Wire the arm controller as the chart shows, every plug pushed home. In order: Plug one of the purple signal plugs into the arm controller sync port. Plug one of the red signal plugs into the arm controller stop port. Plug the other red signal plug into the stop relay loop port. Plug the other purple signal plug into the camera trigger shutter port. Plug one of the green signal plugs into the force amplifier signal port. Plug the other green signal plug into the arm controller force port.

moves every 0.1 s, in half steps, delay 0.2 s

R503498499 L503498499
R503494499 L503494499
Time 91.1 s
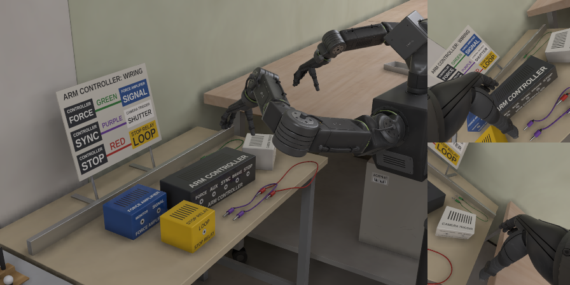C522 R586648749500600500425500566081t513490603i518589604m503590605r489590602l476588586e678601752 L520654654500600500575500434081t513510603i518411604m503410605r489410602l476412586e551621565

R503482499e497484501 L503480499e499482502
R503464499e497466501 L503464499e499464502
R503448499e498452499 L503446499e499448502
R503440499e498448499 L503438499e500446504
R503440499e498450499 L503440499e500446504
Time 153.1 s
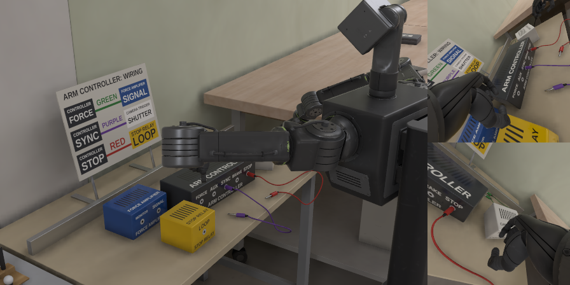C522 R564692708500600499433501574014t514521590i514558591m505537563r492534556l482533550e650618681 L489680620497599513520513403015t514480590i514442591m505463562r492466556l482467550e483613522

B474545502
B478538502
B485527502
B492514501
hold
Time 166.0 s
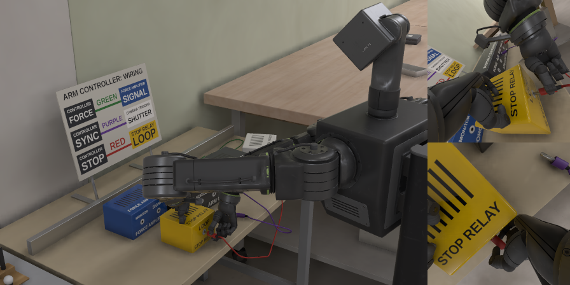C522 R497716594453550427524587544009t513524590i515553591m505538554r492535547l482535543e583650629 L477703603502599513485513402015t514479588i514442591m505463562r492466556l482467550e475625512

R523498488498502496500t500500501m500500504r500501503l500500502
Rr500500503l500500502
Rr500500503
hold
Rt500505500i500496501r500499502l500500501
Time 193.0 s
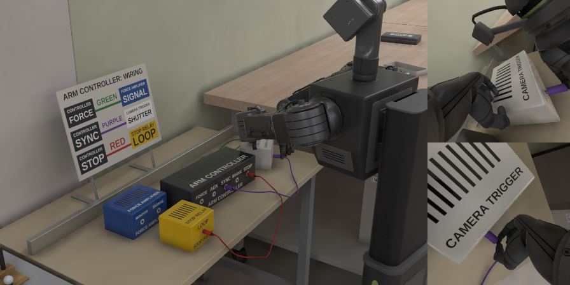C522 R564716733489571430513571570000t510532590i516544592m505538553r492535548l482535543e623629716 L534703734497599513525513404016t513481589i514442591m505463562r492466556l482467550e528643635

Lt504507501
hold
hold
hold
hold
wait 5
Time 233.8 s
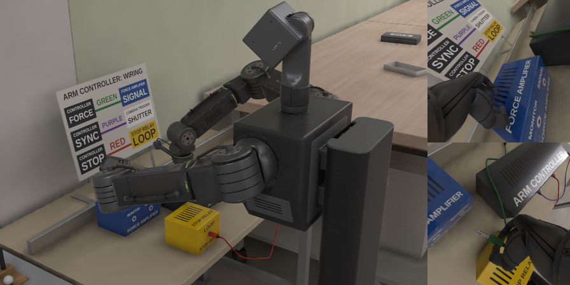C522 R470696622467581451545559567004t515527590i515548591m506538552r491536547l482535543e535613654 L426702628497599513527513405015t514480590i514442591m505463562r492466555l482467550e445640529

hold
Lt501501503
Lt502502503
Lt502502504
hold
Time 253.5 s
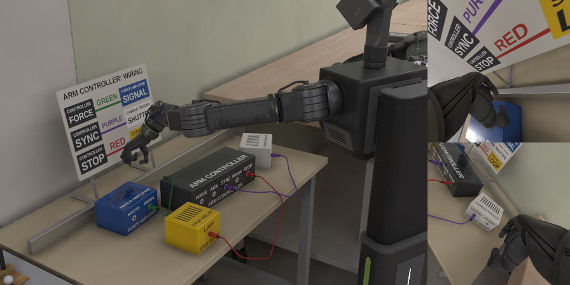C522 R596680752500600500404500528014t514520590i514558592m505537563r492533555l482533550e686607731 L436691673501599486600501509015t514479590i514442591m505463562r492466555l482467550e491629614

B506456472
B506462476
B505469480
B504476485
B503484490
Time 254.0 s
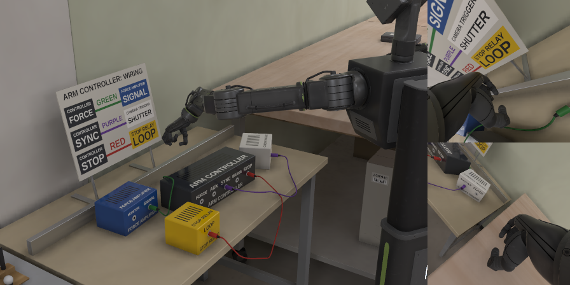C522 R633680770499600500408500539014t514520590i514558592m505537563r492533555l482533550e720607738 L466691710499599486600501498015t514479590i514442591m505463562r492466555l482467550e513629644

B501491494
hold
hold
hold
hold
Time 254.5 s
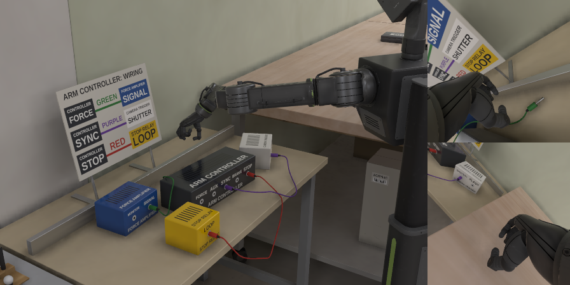C522 R645680774499600500409500542014t514520590i514558592m505537563r492533555l482533550e730607740 L476691720498599486600501494015t514479590i514442591m505463562r492466555l482467550e521629653

hold
hold
hold
hold
Re497508501 L501516498
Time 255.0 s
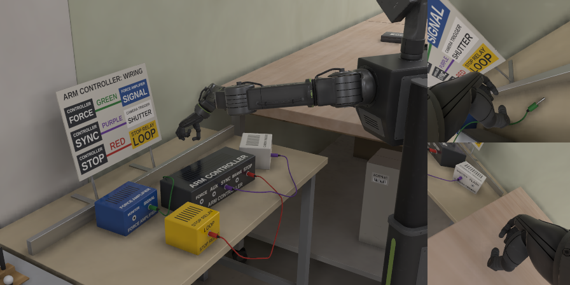C522 R644680774500600500409500542014t514520590i514558592m505537563r492533555l482533550e730607740 L475691720499599486600501494015t514479590i514442591m505463562r492466555l482467550e521629653

L500538500500502500500
L502568501500504500500
L499588502501504498500
L500600500
L500602500
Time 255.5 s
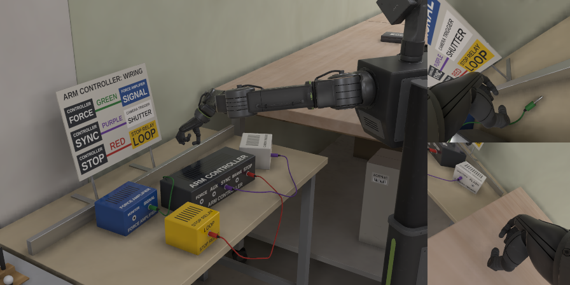C522 R644680774500600500409500542014t514520590i514558592m505537563r492533555l482533550e731608739 L475698720499599486600500493015t514479590i514442591m505463562r492466555l482467550e521632654

L503588499502502501500
L504570498
L504550498
L501536498
L501528498
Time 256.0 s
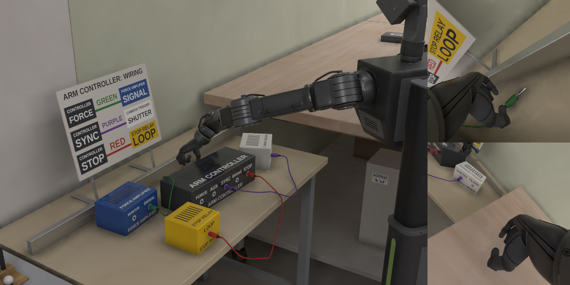C522 R644680774500600500409500542014t514520590i514558592m505537563r492533555l482533550e731608739 L475719720499599486600499492015t514479590i514442591m505463562r492466555l482467550e526642660

L503524499
L502516497
hold
Li500500501
Lt500501500
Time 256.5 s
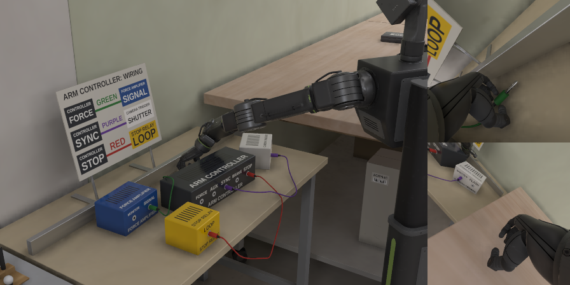C522 R644680774500600500409500542014t514520590i514558592m505537563r492533555l482533550e731608739 L475726720499599487600500491015t514479590i514442591m505463562r492466555l482467550e529646663

Lt500496499i501505499m500500499r500500499l500500499
L503500499t501491497i502509497m500500497r500500497l500500498
Lt501486495i502513495
Lt501487495i502512495m500500497l501500498
L501494498t501490497i501509497m500500497r500500498l501500498
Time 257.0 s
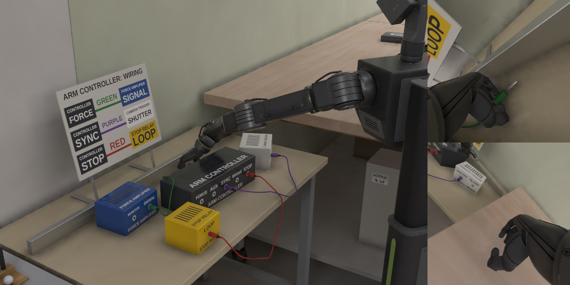C522 R644680774500600500409500542014t514520590i514558592m505537563r492533555l482533550e731608739 L475726720499599487600500491006t515474589i516448589m505463560r492466554l482467549e529646663

Lt501495499i501506499r500500498
Lt500499500i500502500m500500497r500500498l500500498
Lr500500498l500500498
Lt501495498i501506498m500500498r500500498
Lm500500498r499500498l500500498
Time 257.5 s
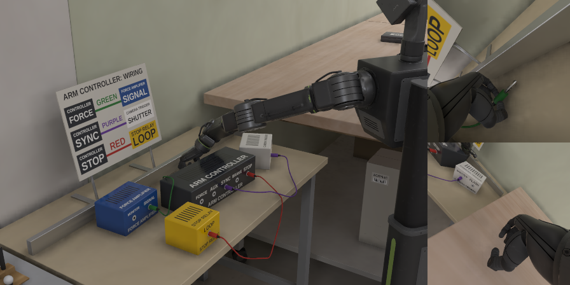C522 R644680774500600500409500542014t514520590i514558592m505537563r492533555l482533550e731608739 L475726720499599487600500491003t515472589i515450590m506463556r492467551l483467546e529646663

Lm500500498r499499498
Lm500499498l500499499
Lt500494498l500499499
Lr500499499
hold
hold
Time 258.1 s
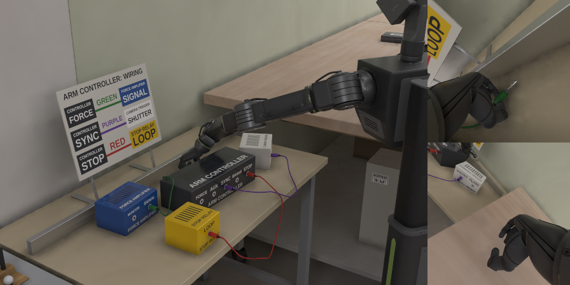C522 R644680774500600500409500542014t514520590i514558592m505537563r492533555l482533550e731608739 L475726720499599487600500491004t515472589i515450590m506462553r491466548l482466544e529646663

hold
R515494502 L502484497
R530488509 L502470497
R551480516 L504460498e486474489
R564474522 L506456494
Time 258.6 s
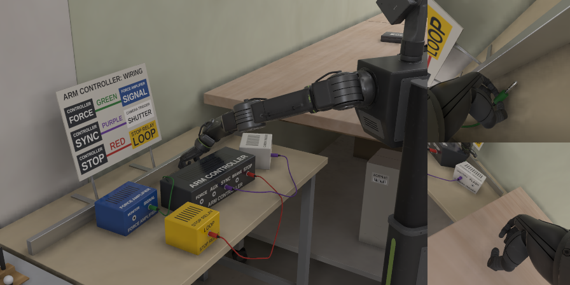C522 R645679774500600500409500542014t514520590i514558592m505537563r492533555l482533550e731608739 L474724720499599487600500491003t514472589i515450590m506462553r492465547l482466543e528646663

R570472523 L511450486503504499500
R567474524 L517440475505506499500
R554478518 L524424463507508500500t501493498i501507497r500499500l500499499
R539484512 L532412454508510498500t501492497i501508496
R522490506 L535402449511510497500t502490496i502510495
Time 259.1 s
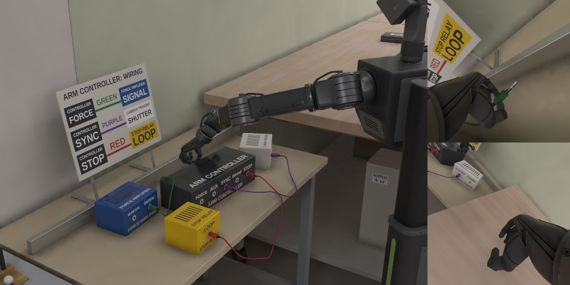C522 R659674779499600500409499542014t514520590i514558592m505537563r492533555l482533550e741609733 L477713718498599489599500489003t514472589i515450590m506462553r492465547l482466543e523639655

L538400448511510497500t501489495i502511494
L535406449509510496500t502488494i503512493
L532416454509510496500t502486493i503513492
L526432464507508497500
L520452475504506498500
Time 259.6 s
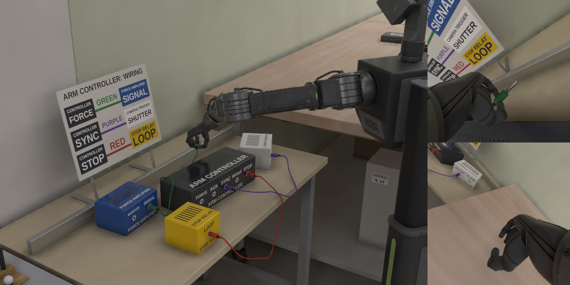C522 R663672781500600500409500542014t514520590i514558592m505537563r492533555l482533550e743610730 L484692707499600497598501481003t514471590i515451591m506462553r492464547l482465542e518628633

L511472486
hold
Lt501491496i502509495r500499499
Lt500495498i501506497
R502498497 Lt501495498
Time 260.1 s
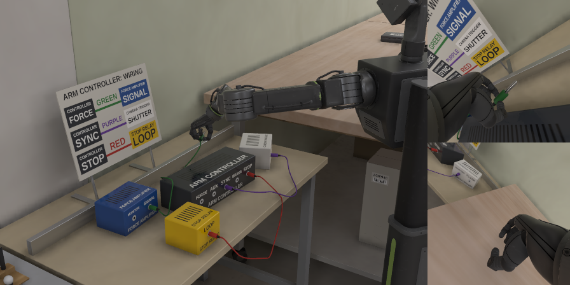C522 R663672781500600500409500542014t514520590i514558592m505537563r492533555l482533550e743610731 L487685703500600499598500478003t514471590i515451591m506462553r492464547l482465542e519623624

hold
L503498499
L503498502 B500500501
L505498508 B500501502
L507498511502502501500 B500501504
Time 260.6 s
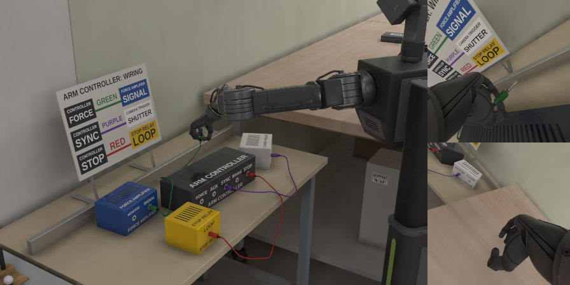C522 R663672781500600500409500542014t514520590i514558592m505537563r492533555l482533550e743610730 L487685703500600499598500478004t515472590i515451591m506462553r492464547l482465542e519623624

L510498515 B499502505
L512498519500504500500 B499502507
L515498521500504500500 B499502508
L517500526500506500500 B499502509
L518500532 B499503511
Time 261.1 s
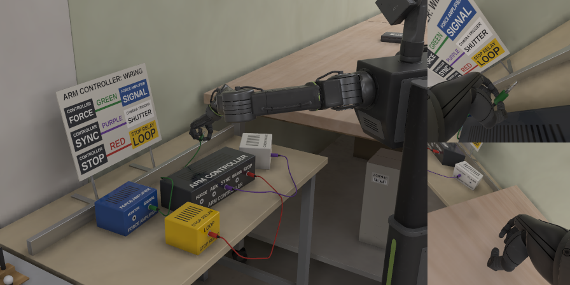C522 R659672780500600500408500540014t514520590i514558592m505537563r492533555l482533550e741610731 L487684703500600499598500478004t515472590i515451591m506462553r492464547l482465542e518624623

L521498536500506500500 B499504512
L523498539500506500500 B499504513
L525498543500508500500e496502537 B499504514
L528500547500508500500e497504540 B499504516
L529498550502508501500 B499505517
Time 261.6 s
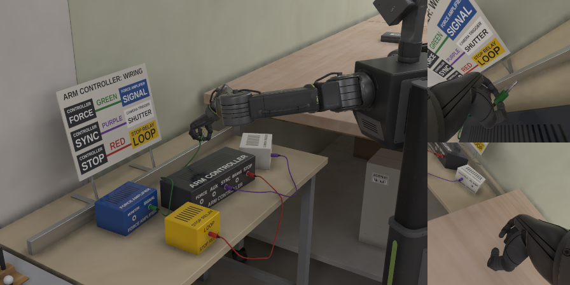C522 R651672779500600500407500536014t514520590i514558592m505537563r492533555l482533550e736610734 L487684702500600499598500478004t515472590i515451591m506462553r492464547l482465542e517626623

L532498552502508501500 B499505517
L533498554501508498500 B498505518
L534498560501510498500 B498506520
L536498561500510500500 B498506521
L536498564502510501500 B498506521
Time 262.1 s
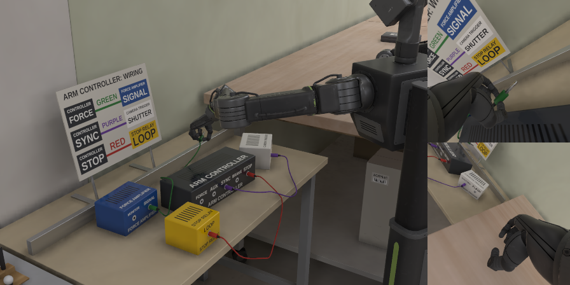C522 R640672778500600500405500530014t514520590i514558592m505537563r492533555l482533550e727610738 L487685702500600499598500479004t515472590i515451591m506462553r492464547l482465542e515627622

L539498568502510501500 B498506521
L540498570500512500500 B498507522
L541500571500512500500 B498507523
L541500571500512500500e505502566 B498507524
L541498571502512501500e507504567 B498506524
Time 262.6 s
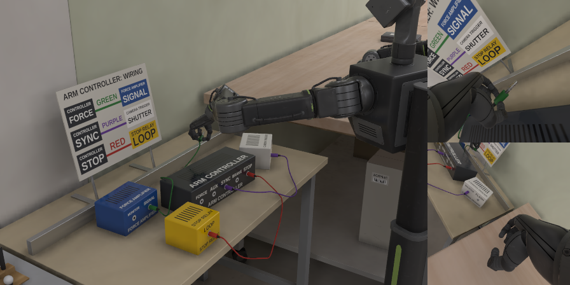C522 R625672774500600500402500522014t514520590i514558592m505537563r492533555l482533550e716610742 L486684702500600499598500478004t515472590i515451591m506462553r492464547l482465542e514630621

L543496572502512501500e508504565 B498507524
L544498575502512501500 B498507524
L544498575500512500500 B498507524
L544498575500512500500 B498507524
L544498575500512500500 B498507524
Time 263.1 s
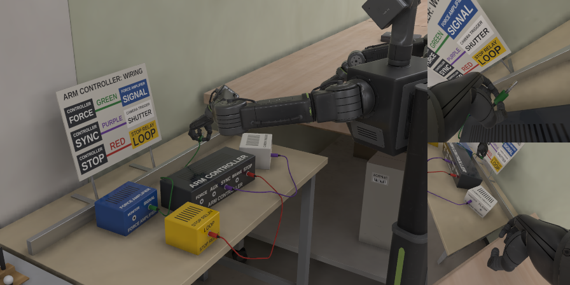C522 R610672769500600500401500513014t514520590i514558592m505537563r492533555l482533550e703610745 L486685702500600499598500479004t515472590i515451591m506462553r492464546l482465542e513631620

L542498574502512501500 B498507525
L542498574502512501500 B498507525
L542498574502512501500e518500567 B498507524
L543498572500510500500 B498507523
L541498571500510500500 B498506523
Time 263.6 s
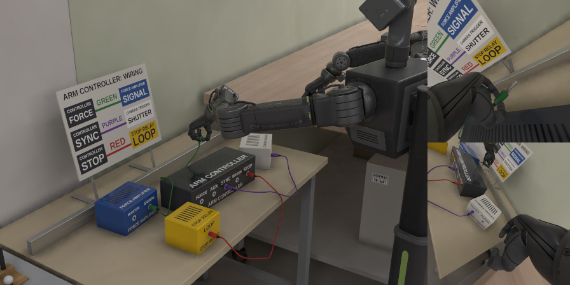C522 R594672762500600500400500503014t514520590i514558592m505537563r492533555l482533550e690610747 L486685701500600499598500479004t515472590i515451591m506462553r492464546l482465542e515633620

L541498569502512501500 B498506522
L539498568502512501500 B498506522
L538498565502510501500 B498506521
L537498562500510500500 B498506521
L536498561500510500500 B498506520
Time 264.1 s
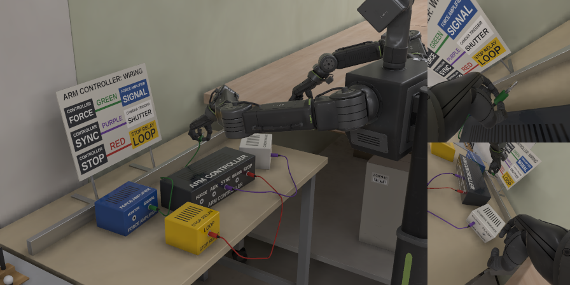C522 R581672754500600500400500495014t514520590i514558592m505537563r492533555l482533550e677610748 L486685702500600499598500479004t515472590i515451591m506462553r492464546l482465542e518633621

L533498557502510501500e523498558 B499506519
L533498554502508501500e524496554 B499505518
L530498551502508501500e523498551 B498505517
L529498550502508501500e524498549 B498505516
L527498544502508501500 B499504514
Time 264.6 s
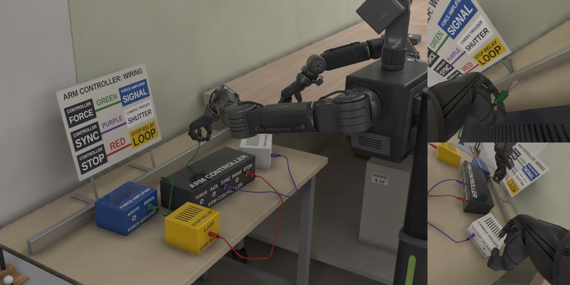C522 R570672747500600500401500487014t514520590i514558592m505537563r492533555l482533550e666610747 L486685702500600499598500479004t515472590i515451591m506462553r492464546l482465542e521633621

L525498540501508498500 B499503513
L522500537500506500500 B499504513
L520498533500506500500 B499504512
L517498526502504501500 B499503510
L516498524502504501500t500495498i501506496 B499502508
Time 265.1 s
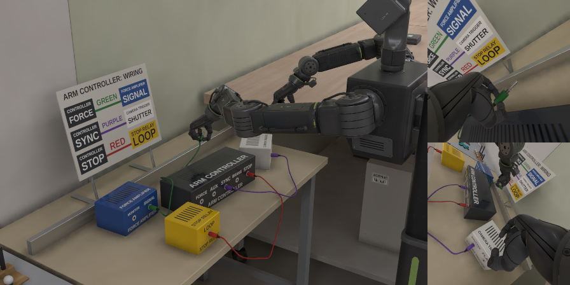C522 R563672741500600500402500482014t514520590i514558592m505537563r492533555l482533550e658610746 L486685702500600499598500479004t515472590i515451591m506462553r492464546l482465542e525633622

L515498521 B500502507
L513498517500502500500 B500502506
L509498512500502500500 B500501504
L505498508 B500500503
hold
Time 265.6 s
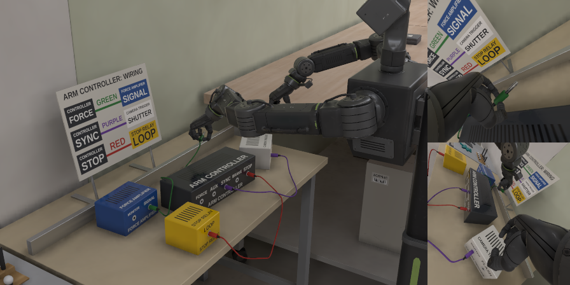C522 R559672738500600500402500479014t514520590i514558592m505537563r492533555l482533550e654610746 L487685702500600499598500479004t514473590i515451590m506462553r492464546l482465542e528633623

hold
hold
L502498497
hold
L502498497500502500500
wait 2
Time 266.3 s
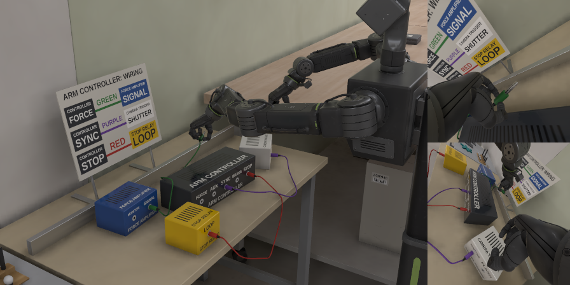C522 R558672738500600500402500479014t514520590i514558592m505537563r492533555l482533550e653610746 L487684703500600499598500479004t514473590i515451590m506462553r492464546l482465542e529633624

hold
R487504483500498500500 L500498477501494498500
R471508466499496502500 L499496455501488494500e477494468
R449516444501494503500 L496496425502480489500e462476442
R433522429500494504500 L491494402501472487500t501492497i502507496e456460429
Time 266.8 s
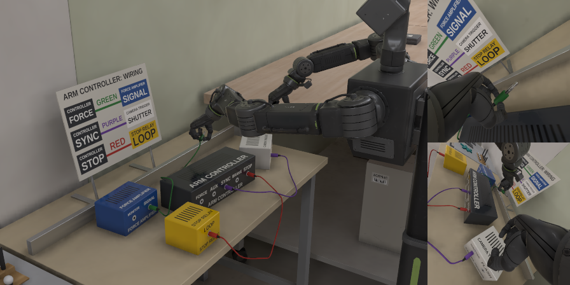C522 R558673737500600499402500479014t514520590i514558592m505537563r492533555l482533550e652610746 L487684702500600499598500479004t514473590i515451590m506462553r492464546l482465542e528633623

R422526416499492506500 L490494384501466482500t501490496i502508495e456450418
R416528410499492506500 L491494376501464482500t501489495i502510494e460446415
R414528409499490506500 L492494374502464480500t501488495i501511494e467438411
R414528409499490506500e429504483 L493494372501464479500t502487494i501512493e475436413
R414528409499490506500e393516464 L494494370501462479500t502486493i501512492e484434418
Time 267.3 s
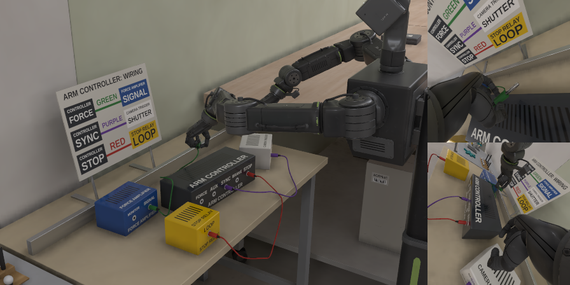C522 R543678722497600499404497473014t514520590i514558592m505537563r492533555l482533550e635609745 L485684682509600503600491500003t514472590i517451590m506462553r492463546l482465542e519625606

R414530409499492506500e393522457 L494496370501462479500t503486493i500513492e491442418
R413530408499492506500e395524449 L499502376501460479500t504486493e495462418
R414530409498492508500e401532443 L508512386502460480500e498486422
R413530411498490508500e407538437 L522530401504460481500e500506430
R413530411498490508500 L536546417506462482500
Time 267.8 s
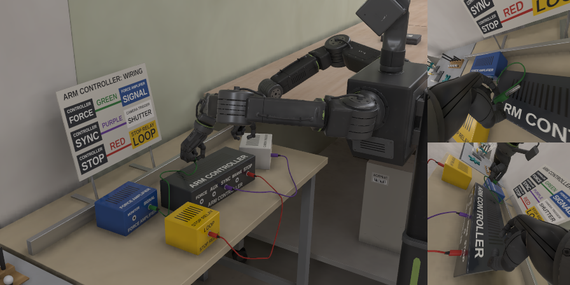C522 R523685703494600497406494466014t514520590i514558592m505537563r492533555l482533550e611613737 L484683654521597509593477527002t513471590i517451590m506462553r492463546l482465542e515612585

R413528411499490506500 L552564436507462481500
R417528413499492506500 L565578450509462482500
R425526423499494506500 L572586461509462485500
R437526434500494507500 L575590468511462486500t503487494i501512493
R456524453500496507500 L572586473510466487500t503489495i501510494e505544484
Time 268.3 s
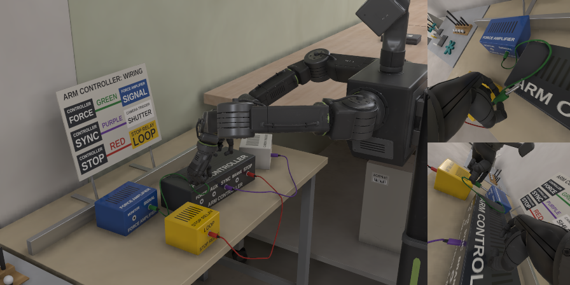C522 R502692683491599495409490459014t514520590i514558592m505537563r492533555l482533550e591622722 L492695637530593522577463552003t514472590i517451590m506462553r492463546l482465542e515616571

R472524469500498504500 L566578479509470489500t503490496i500509495e504536489
R486526485 L552560482506476490500t503489495i500510494
R494530494 L538542488504482493500t504487494i501512493
R501528498 L523522493503490495500t502488495i502510494
R503526499e497518486 Lt501493498i501506497
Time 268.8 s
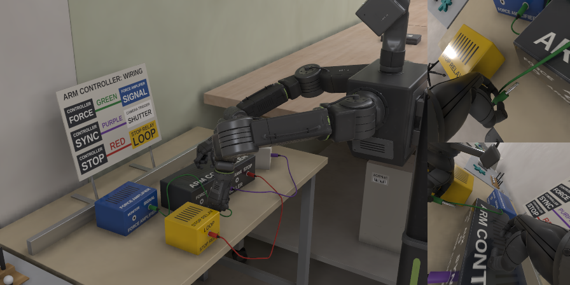C522 R492698672489599494411487456014t514520590i514558592m505537563r492533555l482533550e583632709 L507713631531588537558452566003t515472590i515451590m506462553r492463546l482465542e516625566

R504520500
Rt500500502
Lt501493497
R500516500t501499503
R500516500499498502500t501498503
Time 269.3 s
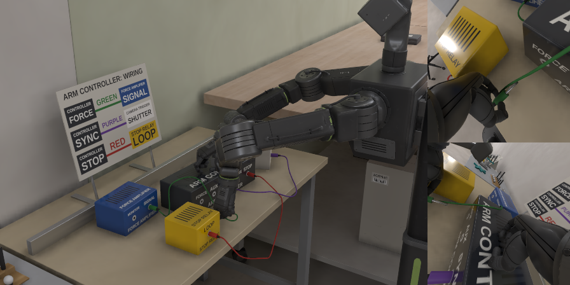C522 R492701672488599494411487457013t514522588i514558592m505537563r492533555l482533550e583634707 L510716630531587539554450568004t515472591i515451591m506462553r492463546l482465542e516627565

Rt501498504
Rt500497504
Rt500497505
hold
Rt500496506
R501518498 L497500501
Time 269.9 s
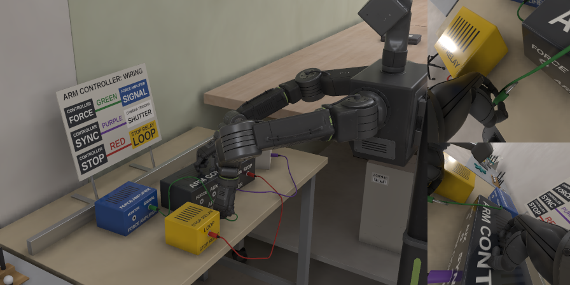C522 R492701672488599494411487456013t514522588i514558592m505537563r492533555l482533550e583634707 L510716630531587539554450568004t515472591i515451591m506462553r492463546l482465542e516627566

Rt500496506 L495502501
Rt500496506
Rt500496506
hold
Rt500496505
hold
L492500505498502499500
Rt500495505 L478500517496504495500
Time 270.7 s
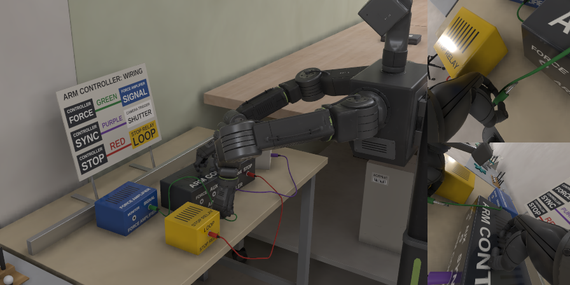C522 R492700672488599494411487456013t514521590i514558592m505537563r492533555l482533550e583634707 L509716630531587539554450568004t515472591i515451591m506462553r492463546l482465542e516627566

L465500528492506493500
L458502535492508490500
L458502535492508490500t500492496
L465500531t501490495i502508496
L475500522498502496500t501489494i502509495
